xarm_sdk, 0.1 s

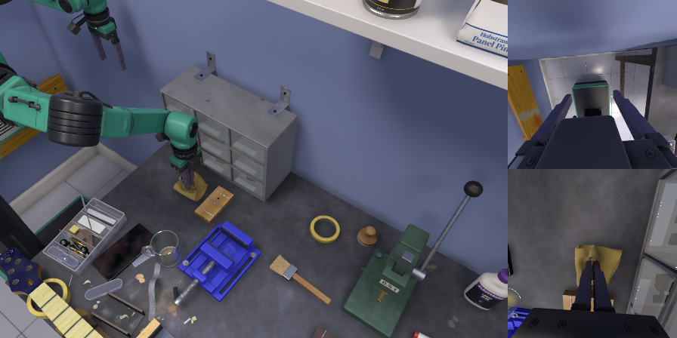R 291 -465 768, -7 0 -100, 100 -4 -7, 3. L 435 -44 934, 0 0 -100, 0 -100 0, 80. Camera -156 -1008 1704, 51 35 -79, 58 -81 1
right.set_servo_cartesian([290.8, -465.2, 768.3, -176.0, 0.1, 87.9])
right.set_gripper_position(34)
left.set_servo_cartesian([434.6, -43.7, 934.3, -179.9, 0.1, 0.0])
left.set_gripper_position(850)

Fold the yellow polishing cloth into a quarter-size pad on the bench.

right.set_servo_cartesian([291.3, -465.3, 775.8, -176.1, 0.1, 87.9])
right.set_gripper_position(161)
left.set_servo_cartesian([434.6, -43.6, 934.4, -179.9, 0.1, 0.0])
